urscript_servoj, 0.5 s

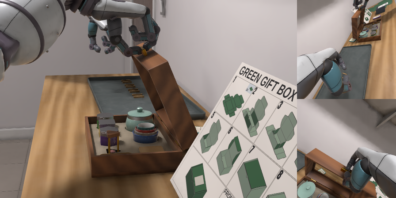R joints 69 45 -47 120 22 -78 54, 761 -172 257, 40 0 -92, 92 1 40, 0, tips 25 46 133, 27 70 135, 9 55 79. L joints 83 69 -66 101 92 -57 -17, 698 358 175, 0 0 -100, -71 71 0, 11, tips 24 -36 133, 26 -80 135, 9 -54 93. Torso joints 519. Base. Camera 582 -1235 423, 17 95 -26, 98 -17 1
servoj([1.2010, 0.7917, -0.8185, 2.0874, 0.3857, -1.3668, 0.9447]) # right
rq_move(255) # right
set_thumb([0.025, 0.046, 0.133]) # right
set_index([0.027, 0.070, 0.135]) # right
set_middle([0.009, 0.055, 0.079]) # right
servoj([1.4481, 1.2058, -1.1487, 1.7700, 1.6107, -0.9957, -0.3047]) # left
rq_move(232) # left
set_thumb([0.024, -0.036, 0.133]) # left
set_index([0.026, -0.080, 0.135]) # left
set_middle([0.009, -0.054, 0.093]) # left
set_torso([0.519])
set_base([0.000, 0.000, 0.0000])

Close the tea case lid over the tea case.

servoj([0.9995, 0.8811, -0.8298, 2.2719, 0.0301, -1.2526, 1.1149]) # right
set_thumb([0.025, 0.050, 0.131]) # right
set_index([0.027, 0.067, 0.134]) # right
servoj([1.4494, 1.2061, -1.1486, 1.7714, 1.6094, -0.9972, -0.3031]) # left
rq_move(231) # left
set_base([0.000, 0.000, -0.0002])
